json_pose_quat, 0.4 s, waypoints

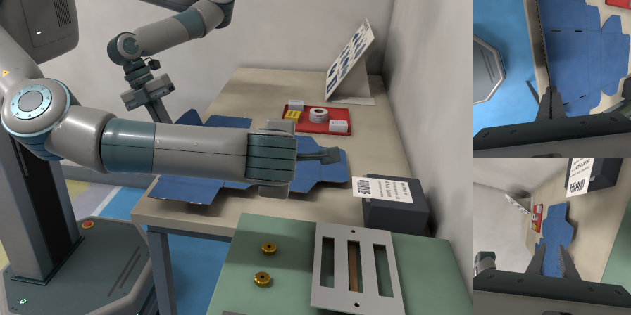R 754 -226 919, 1 87 -50, 0 -50 -87, 32. L 442 -47 840, 42 -7 -90, 91 4 42, 3. Base. Camera 806 -909 1313, -19 85 -50, 98 21 -1
{"right": {"position": [0.754, -0.226, 0.919], "rotation": [0.501, -0.866, 0.003, -0.004], "gripper": 0.032}, "left": {"position": [0.442, -0.047, 0.840], "rotation": [0.181, 0.680, 0.699, 0.125], "gripper": 0.003}, "base": [0.000, 0.000, 0.000]}

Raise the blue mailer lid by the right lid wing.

{"right": {"position": [0.754, -0.227, 0.919]}, "left": {"position": [0.427, -0.039, 0.868], "rotation": [0.222, 0.667, 0.707, 0.080], "gripper": 0.000}}
